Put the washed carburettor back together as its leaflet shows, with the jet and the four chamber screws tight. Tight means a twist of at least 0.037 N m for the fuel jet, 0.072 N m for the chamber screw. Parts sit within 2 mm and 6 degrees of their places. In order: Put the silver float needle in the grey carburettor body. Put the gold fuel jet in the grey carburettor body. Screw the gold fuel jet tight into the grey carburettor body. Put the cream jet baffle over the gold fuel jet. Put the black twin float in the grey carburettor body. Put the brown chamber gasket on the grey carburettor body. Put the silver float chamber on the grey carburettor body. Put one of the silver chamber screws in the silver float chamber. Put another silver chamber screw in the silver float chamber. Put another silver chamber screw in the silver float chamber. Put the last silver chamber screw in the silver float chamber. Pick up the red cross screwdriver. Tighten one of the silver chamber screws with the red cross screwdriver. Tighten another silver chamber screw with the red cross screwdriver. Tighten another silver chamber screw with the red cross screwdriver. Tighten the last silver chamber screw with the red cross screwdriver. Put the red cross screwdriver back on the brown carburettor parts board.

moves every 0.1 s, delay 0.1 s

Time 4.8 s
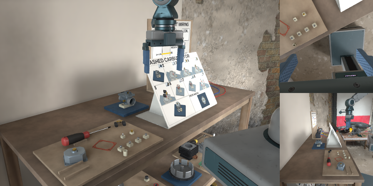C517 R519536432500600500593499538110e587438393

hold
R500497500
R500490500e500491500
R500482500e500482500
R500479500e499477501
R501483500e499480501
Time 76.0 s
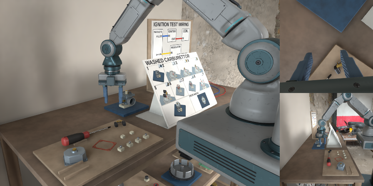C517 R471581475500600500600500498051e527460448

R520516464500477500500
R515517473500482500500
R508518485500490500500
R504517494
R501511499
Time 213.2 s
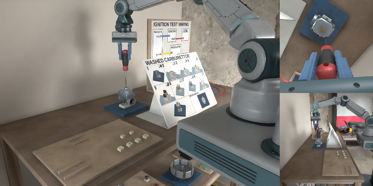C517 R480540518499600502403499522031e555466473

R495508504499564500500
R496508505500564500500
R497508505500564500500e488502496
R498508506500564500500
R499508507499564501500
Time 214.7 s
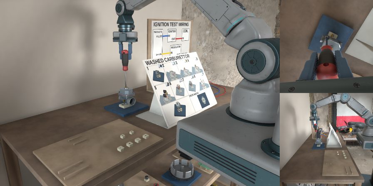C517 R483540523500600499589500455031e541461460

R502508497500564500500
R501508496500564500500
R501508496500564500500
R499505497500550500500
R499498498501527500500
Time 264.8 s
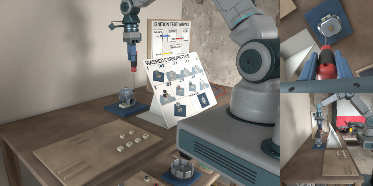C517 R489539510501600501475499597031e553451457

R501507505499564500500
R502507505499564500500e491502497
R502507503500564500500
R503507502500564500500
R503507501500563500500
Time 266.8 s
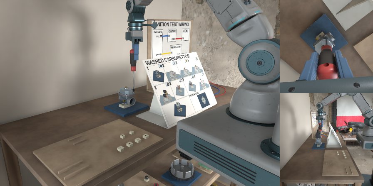C517 R494538510499600499539499408031e540448443

R497499504500438500500
R496499504500438500500
R496500503500438500500
R496499501500437500500
R495499499500437500500
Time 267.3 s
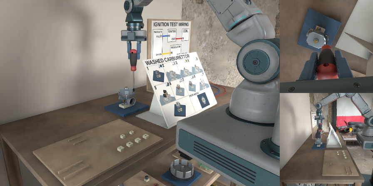C517 R492538512501600499598499482031e543449448

R495500499500438500500
R495501499499438500500
R496501498499438500500
R497500496500438500500e512501510
R498500495500437500500
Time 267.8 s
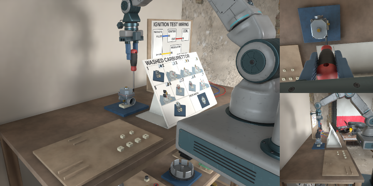C517 R490538512502600499561499579031e547450453

R499500495500437500500
R500500495500438500500
R501500495500438500500
R503499496500438500500
R503500497500438500500
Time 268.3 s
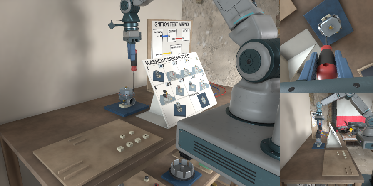C517 R489538509501600502448499585031e554450457

R504500497500438500500
R504500498500437500500
R504501499499441500500
R503505500499462500500
R501509500500485500500
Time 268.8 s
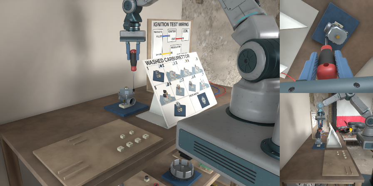C517 R491539508499600501400499505031e561452462

R500507500
R500505500500500500500
hold
hold
hold
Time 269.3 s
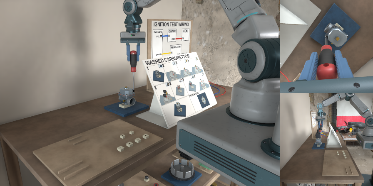C517 R491539508499600501400499502031e561452462

R498506500500525500500
R497507500500549500500
R496507501500562500500
R496508502499563500500
R496507504499564500500
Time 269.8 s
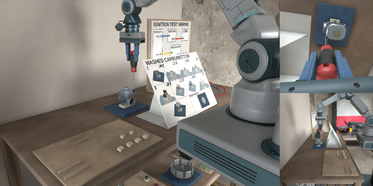C517 R490539508500600503421498561031e557451459

R497507504499564500500
R498507504499564500500
R499507504500564500500
R500508505500564500500
R501508505499564500500
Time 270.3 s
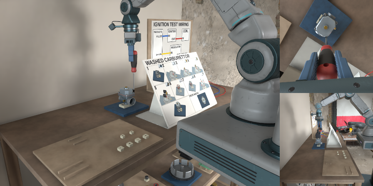C517 R489539511502600501519499598031e549451455

R503507504500564501500
R504507503500564500500
R504507502500564500500
R504507501500563500500
R505507500500563500500e494499493
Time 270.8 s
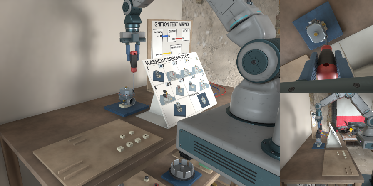C517 R492539513501600499598500518031e544450450

R505507499500564500500
R504507499499564500500
R503507498499564499500
R502507496500564499500
R502507495500564499500
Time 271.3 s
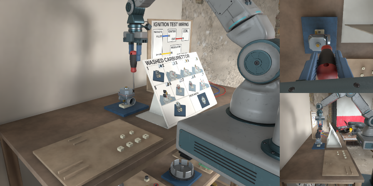C517 R494539512499600498569499428031e542449446

R502507495500564499500
R501506496499560499500
R500501497499539499500
R499495499500513499500
R499494501500480499500
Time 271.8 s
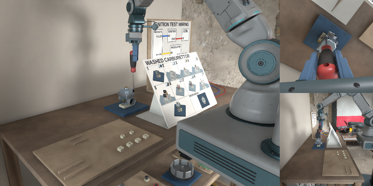C517 R494539509498600500489499401031e537448440

R500495503500454500500
R500498504500441500500
R499499505499438500500
R497499504499438500500
R496500504500438501500
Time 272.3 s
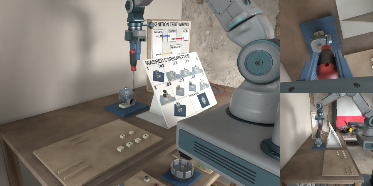C517 R494538511500600498567499426031e540448444

R496501503500438501500
R496500501500437500500
R496500500500437500500
R496500499500438500500
R496500498500438500500
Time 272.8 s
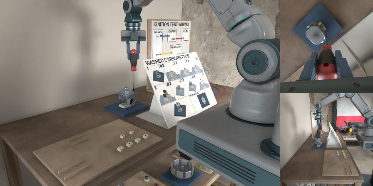C517 R491538513501600499593499536031e545450451

R496500497500438500500
R497500496500437500500
R498500495500437500500
R498500495500438500500
R499500495500438500500
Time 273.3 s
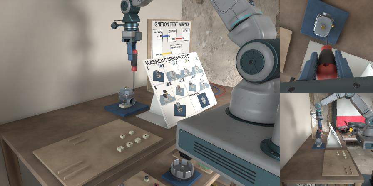C517 R489538511502600500521499598031e548450453

R501500495500438500500
R502500495500438500500
R503500496500438500500
R504500496500437500500e517501511
R504500498500437500500
